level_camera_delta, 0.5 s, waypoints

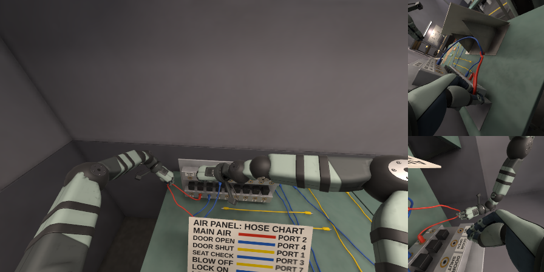R -1 477 361, -9 88 46, -98 -16 12, 0, tips 12 37 104, 20 42 105, 5 44 105, -8 36 47. L -190 641 447, 4 100 8, -93 0 36, 0, tips 11 -38 105, 13 -46 106, 5 -38 55, -8 -36 48. Base. Camera 1598, 0 58 82, 100 0 0

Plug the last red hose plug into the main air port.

R481512501465556515527t500482501i500517500m500515500r500498507 L499499500500500500500t502490497i502511497m500500500r500500500 B500500500
